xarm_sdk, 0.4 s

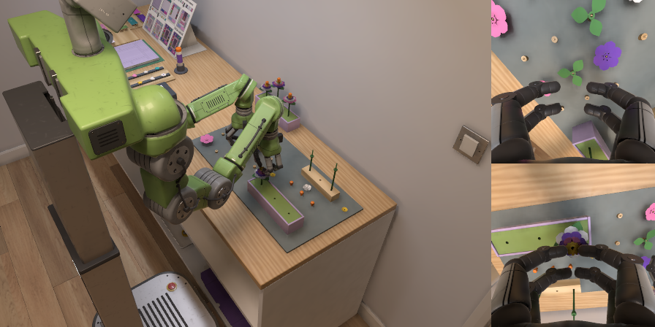R 500 -63 132, 0 0 -100, 14 99 0, 13, tips 18 -15 130, 18 15 130, -18 9 129, -18 -10 129. L 539 130 88, 0 0 -100, 86 -52 0, 34, tips 18 25 130, 18 -25 130, -18 -25 130, -18 25 131. Base. Camera -178 -898 1180, 42 59 -69, 82 -57 0
right.set_servo_cartesian([500.4, -63.4, 132.1, -179.9, 0.0, 172.2])
right.set_gripper_position(90)
right.move_thumb(18.3, -14.7, 130.4)
right.move_index(18.4, 14.6, 130.0)
right.move_middle(-18.4, 9.1, 129.1)
right.move_ring(-18.4, -9.7, 128.9)
left.set_servo_cartesian([539.2, 130.4, 87.7, -179.8, 0.2, 58.8])
left.set_gripper_position(232)
left.move_thumb(18.4, 25.2, 130.4)
left.move_index(18.4, -25.2, 130.3)
left.move_middle(-18.4, -24.9, 130.3)
left.move_ring(-18.4, 24.7, 130.5)
base.move(0.0, 0.0, 0.0)

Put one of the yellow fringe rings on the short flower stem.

right.set_servo_cartesian([500.1, -63.7, 127.1, -179.9, 0.1, 172.2])
right.set_gripper_position(0)
right.move_thumb(18.3, -12.4, 129.3)
right.move_index(18.4, 12.0, 128.8)
right.move_middle(-18.4, 8.9, 129.2)
right.move_ring(-18.4, -9.6, 128.9)
left.set_servo_cartesian([539.1, 130.3, 87.7, -179.8, 0.2, 58.8])
left.move_thumb(18.4, 25.1, 130.4)
left.move_index(18.4, -25.3, 130.2)
left.move_middle(-18.4, -25.0, 130.2)
left.move_ring(-18.4, 24.8, 130.4)
base.move(0.2, 0.1, 0.0)
